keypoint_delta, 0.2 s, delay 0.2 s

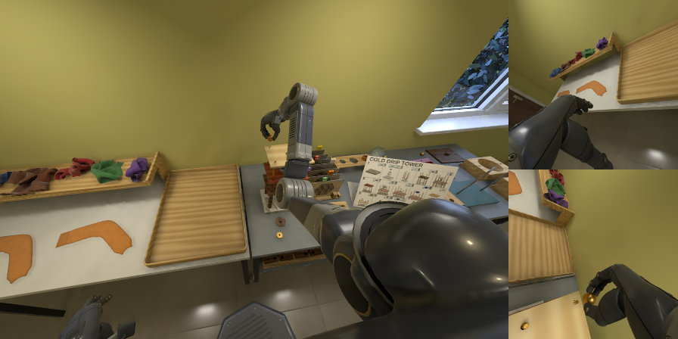R 71 425 610, 9 99 12, -78 0 63, 17, tips 16 31 124, 24 63 125, 6 64 125, -10 43 56, -22 42 51. L -383 609 28, -9 99 10, 67 13 -73, 96, tips 15 12 123, 21 -106 124, 4 -106 125, -13 -107 122, -28 -104 102. Base. Head -26 46. Camera 863, 0 72 70, 100 0 0

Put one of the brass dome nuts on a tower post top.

R501515501489500509512500490t501514496i499493498m500492497r500500500l501499501 L499500500 B500500500
